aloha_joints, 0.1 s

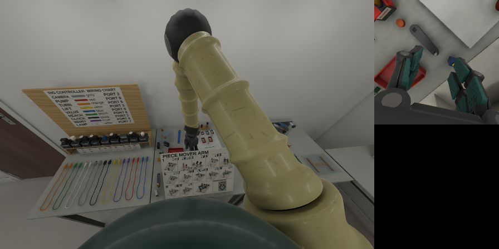R joints 123 -20 1 112 45 -13 35, 633 -82 92, 0 0 -100, -88 -48 0, 57. Torso joints 784. Base. Head -5 45. Camera 131 -8 855, 70 -6 -71, -9 -100 0
[2.142, -0.350, 0.024, 1.948, 0.781, -0.232, 0.617, 0.51, 0.784, 0.000, 0.000, 0.000, -0.089, 0.786]

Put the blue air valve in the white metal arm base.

[2.141, -0.352, 0.027, 1.949, 0.795, -0.234, 0.632, 0.51, 0.784, 0.000, 0.000, 0.000, -0.090, 0.786]
